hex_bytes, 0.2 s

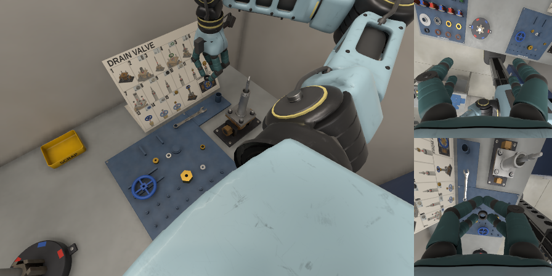R 13 377 467, 3 100 5, 75 1 -66, 0, tips 19 -6 130, 19 7 131, -19 15 131, -19 -17 131. L -417 87 -50, 0 100 0, 61 0 79, 100, tips 19 58 131, 19 -58 131, -19 -58 131, -19 58 131. Base. Head -52 58. Camera 668, 0 85 53, 100 0 0

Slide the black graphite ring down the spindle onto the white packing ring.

9718FF6E67FA8117F0FFF8008008008008008008008008008008008008008048008008008001BD800800800800800800800800800800800800800800800800800
